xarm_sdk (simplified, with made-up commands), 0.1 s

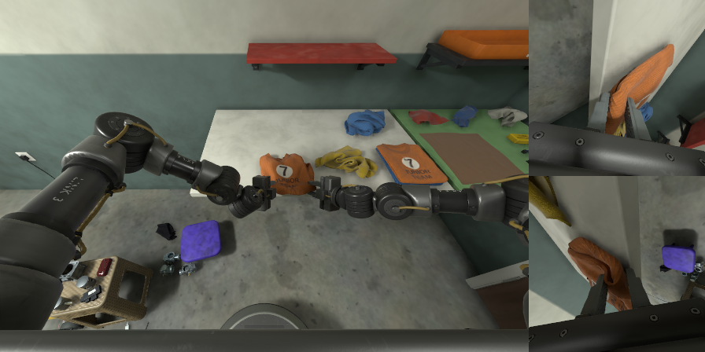R 566 -180 826, 69 42 -59, -65 -1 -76, 29. L 568 -31 830, 71 -40 -58, 64 1 77, 24. Base. Head 0 49. Camera 128 -1 1394, 66 0 -75, 0 -100 0
right.set_servo_cartesian([565.6, -180.0, 826.0, -127.8, 15.4, -70.2])
right.set_gripper_position(223)
left.set_servo_cartesian([567.7, -30.9, 829.6, 127.1, 15.2, 71.7])
left.set_gripper_position(182)
base.move(0.0, 0.0, 0.0)
head.move(-0.1, 48.7)

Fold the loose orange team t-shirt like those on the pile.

right.set_servo_cartesian([576.5, -179.7, 836.0, -126.9, 15.0, -70.3])
right.set_gripper_position(161)
left.set_servo_cartesian([570.7, -30.6, 831.9, 127.1, 15.2, 71.7])
left.set_gripper_position(104)
base.move(0.2, 0.0, 0.0)
